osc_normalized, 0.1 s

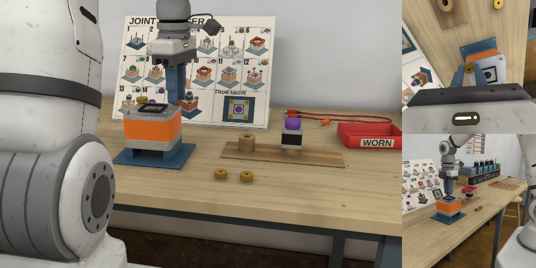R 538 9 123, -1 0 -100, -98 19 1, 24. Base. Camera -222 -220 334, 91 21 -35, 22 -97 -1

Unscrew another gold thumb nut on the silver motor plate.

[0.000, 0.000, 0.000, 0.000, 0.005, 0.307, 0.65, 0.000, 0.000, 0.000]
